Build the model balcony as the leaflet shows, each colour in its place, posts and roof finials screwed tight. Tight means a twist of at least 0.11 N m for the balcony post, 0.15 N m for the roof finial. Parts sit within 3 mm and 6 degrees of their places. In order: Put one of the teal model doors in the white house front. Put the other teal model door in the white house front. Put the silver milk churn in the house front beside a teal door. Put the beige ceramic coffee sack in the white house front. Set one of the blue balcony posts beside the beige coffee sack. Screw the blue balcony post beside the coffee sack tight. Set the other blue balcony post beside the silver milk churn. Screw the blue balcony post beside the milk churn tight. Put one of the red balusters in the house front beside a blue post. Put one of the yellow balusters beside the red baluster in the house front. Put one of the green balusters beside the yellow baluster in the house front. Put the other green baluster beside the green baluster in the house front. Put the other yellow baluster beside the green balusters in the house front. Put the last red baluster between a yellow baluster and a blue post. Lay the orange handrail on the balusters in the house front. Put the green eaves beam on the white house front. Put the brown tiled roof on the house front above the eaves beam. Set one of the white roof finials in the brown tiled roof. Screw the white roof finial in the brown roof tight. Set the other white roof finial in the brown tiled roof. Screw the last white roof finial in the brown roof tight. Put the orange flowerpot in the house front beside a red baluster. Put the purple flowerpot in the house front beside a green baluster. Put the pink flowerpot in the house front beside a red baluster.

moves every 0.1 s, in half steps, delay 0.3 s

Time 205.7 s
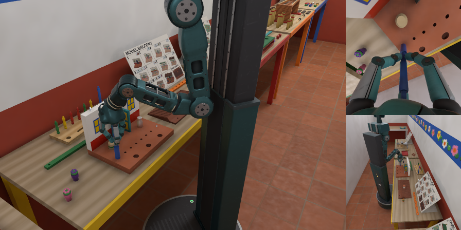C532 R444664469500600500599500486009t500488654i512507654m488507654e523628474

R500500500500510500500t500508496i490494494m510494494
R500498500500526500500t500507497
R500498500500540500500m510495495
R500498500500550500500
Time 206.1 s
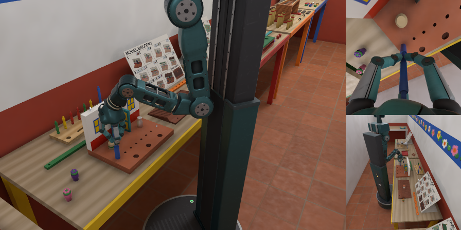C532 R444664469500600500599500485008t500488652i510506652m489506652e523628474

R500498500500554500500
R500498500502556500500
R500498500502556500500
R500500500500556500500
